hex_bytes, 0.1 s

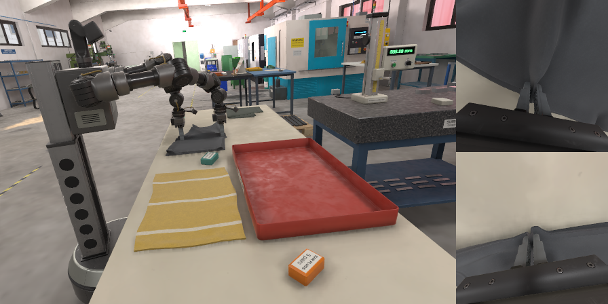R -61 425 1420, 0 100 0, 10 0 -100, 7. L -279 424 1399, 0 100 1, 10 1 -100, 10. Base. Camera 444, -2 35 94, 100 7 0

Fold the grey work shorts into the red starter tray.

802807790800800800F597F87FD785800800800F49800800800
